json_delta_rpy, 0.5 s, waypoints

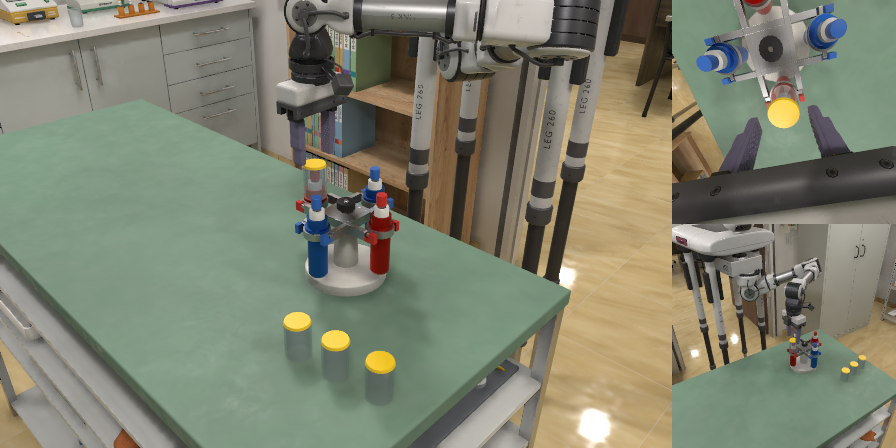R 657 -70 206, 0 0 -100, 99 -12 0, 54. Base. Camera 1400 506 608, -71 -50 -50, -58 81 0

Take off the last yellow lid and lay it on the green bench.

{"arm": {"position": {"x": 0.3, "y": 0.9, "z": -47.3}, "rotation": {"roll": -0.2, "pitch": 0.3, "yaw": 0.0}}, "base": {"forward": -0.1, "left": 0.1, "turn_left": 0.0}}
